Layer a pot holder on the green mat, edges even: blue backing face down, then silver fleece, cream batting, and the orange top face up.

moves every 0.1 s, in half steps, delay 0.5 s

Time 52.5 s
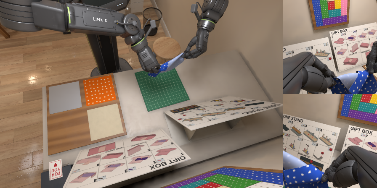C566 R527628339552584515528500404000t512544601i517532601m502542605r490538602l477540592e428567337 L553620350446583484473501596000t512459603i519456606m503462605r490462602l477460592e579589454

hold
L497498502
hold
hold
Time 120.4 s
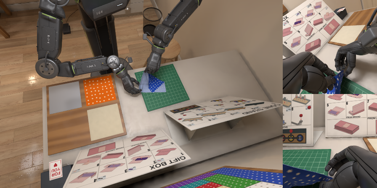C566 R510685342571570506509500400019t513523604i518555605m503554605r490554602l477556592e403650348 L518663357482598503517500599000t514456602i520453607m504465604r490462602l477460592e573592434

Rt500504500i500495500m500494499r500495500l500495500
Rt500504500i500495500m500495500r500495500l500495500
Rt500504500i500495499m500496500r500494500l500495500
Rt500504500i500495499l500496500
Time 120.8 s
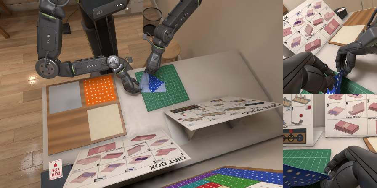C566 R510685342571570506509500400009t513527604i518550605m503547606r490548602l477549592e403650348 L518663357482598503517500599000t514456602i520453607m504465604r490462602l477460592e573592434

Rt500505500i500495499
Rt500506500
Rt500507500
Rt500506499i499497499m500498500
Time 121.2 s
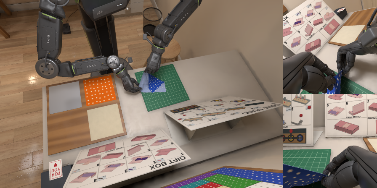C566 R510685342571570506509500400000t513531604i518544606m503540605r489542603l476543592e403650348 L518663357482598503517500599000t514456602i520453607m504465604r490462602l477460592e573592434

Rt501512496i499493498m501497499
Rt502519493i498488495m501495497
Rt502522492i498487495m501495497
hold
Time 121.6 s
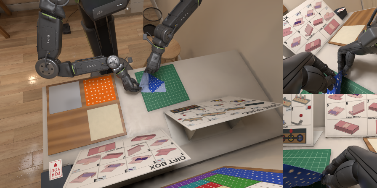C566 R510685342571570506509500400000t513532606i518543606m503539605r490538602l476540592e403650348 L518663357482598503517500599000t514456602i520453607m504465604r490462602l477460592e573592434

hold
hold
hold
hold
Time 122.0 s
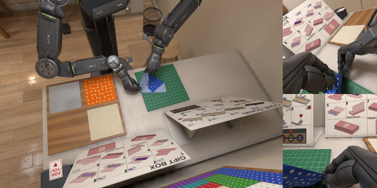C566 R510685342571570506509500400000t512533606i518543606m503539606r490538602l476540592e403650348 L518664357482598503517500599000t514456602i520453607m504465604r490462602l477460592e573592434

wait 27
R498498501
R498492501500498503500 L502496503
R498486501498496504500e506486488 L507492502
R500480500497494505500 L511488504
R500478500498494507500 L514486504
R500476500498492507500 L514486504
R500474500496492508500 L515486503502498499500
R502470499496492508500 L518486503500498497500
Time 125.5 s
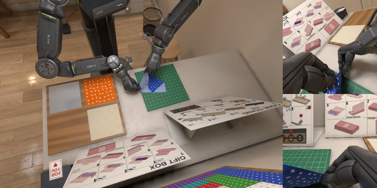C566 R509685342571571506509500400000t512532606i515543605m503539606r490538602l476540592e403650347 L518663357483598503517500599000t514456602i520453607m504465604r490462602l477460592e573592434

R504468499496492508500 L520484502
R506466498497492510500 L521484501
R507464499496490511500 L523482500499498498500
R507464497496490511500 L524482498
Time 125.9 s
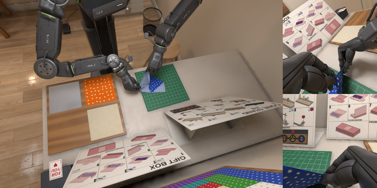C566 R509682342568573508512499401000t512532606i515543605m503539606r490538602l476540592e403647345 L520662358482598503517500599000t514456602i520453607m504465604r490462602l477460592e573591436

R509464495496490511500 L524482498
R509464495495490509500 L526482497499498498500e501484507
R511464494494490512500 L527482496
R509464495494488512500 L529482495500498497500
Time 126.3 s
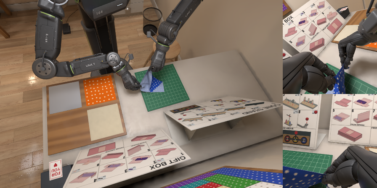C566 R510678342564576509516498401000t512533606i515542605m503539606r490538602l476540592e404645343 L523660358483599503516500599000t514456602i520453607m504465604r490462602l477460592e574589437

R511464494494488512500 L529482492
R511464494494488512500e523468477 L531482491502498499500
R512464493493488513500 L532482489500496500500
R514464492493488513500 L532484489499496498500
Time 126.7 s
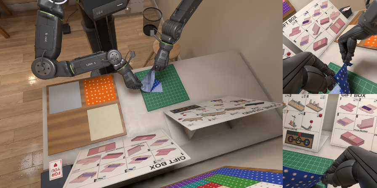C566 R511672341559580511522497402000t512533606i515542605m503539606r490538602l476540592e407641340 L527657357484599502515500599000t514456602i520453607m504465604r490462602l477460592e574588439

R515464490494486515500 L534482488
R515464490494486515500 L534482488500498497500
R518464491494486515500 L534484488500498497500
R521466488494486515500e532458482 L534484485
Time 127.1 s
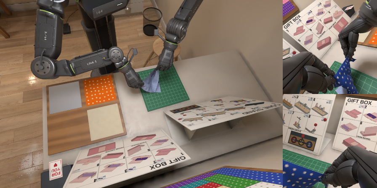C566 R513667340553584512528496404000t512533606i515542605m503539606r490538602l476540592e410637338 L532654356485599502514500599000t514456602i520453607m504465604r490462602l477460592e574586441

R524468488494486515500e535446480 L535484483499496498500
R526468487494486515500e537434478 L536484481
R527468486494486515500e537432483 L538484480499496498500
R529468485494486515500 L538486480
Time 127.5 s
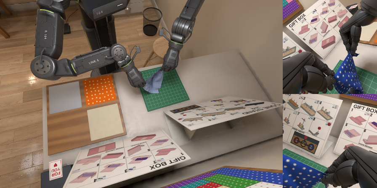C566 R515662338545588512535495407000t512533606i515542605m503539606r490538602l476540592e414632334 L538652354485599502513500599000t514456602i520453607m504465604r490462602l477460592e575586442

R529470485494486515500e540442489 L538486477500498497500
R530472483493486513500e542442492 L537486476499498496500
R532472482493486513500 L536486474
R532472482493486513500 L536486474499496498500
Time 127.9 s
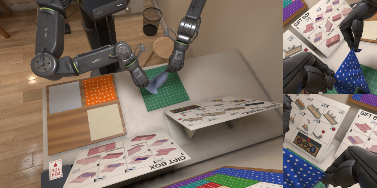C566 R519657336537592512543495410000t512533606i515542605m503539606r490538602l476540592e419625332 L543650351486599502511500599000t514456602i520453607m504465604r490462602l477460592e575586442

R530474483493488513500 L534488475499496498500
R532476485493488513500 L534488475
R532476485494488512500 L534488475
R532476485494488512500 L534490475499498498500
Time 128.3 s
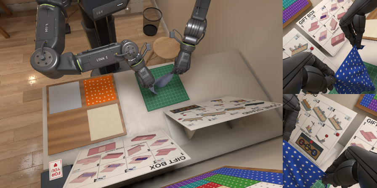C566 R523653334528595512550496413000t512533606i515542605m503539606r490538602l476540592e425615330 L550648347487599502510499600000t514456602i520453607m504465604r490462602l477460592e575587440

R530478486496490511500 L530490476500498497500
R528480488496490511500e537472508 L528492478e488502476
R524482488495492509500 L525490480500498497500
R522484490496492508500e533466507 L522490483499498498500
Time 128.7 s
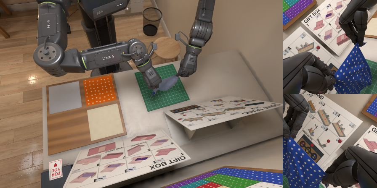C566 R528649331520597510556497417000t512533606i515542605m503539606r490538602l476540592e431610330 L555646343488599501508500600000t514456602i520453607m504465604r490462602l477460592e574588438

R520486489495494507500 L519492485
R515490493 L513494490499498498500
hold
R501496502500498500500 L502498499
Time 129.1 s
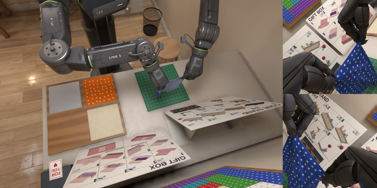C566 R533646328513599509561499421000t512533606i515542605m503539606r490538602l476540592e437606331 L561644339488599501507499600000t514456602i520453607m504465604r490462602l477460592e573589435

R498498501
hold
hold
hold
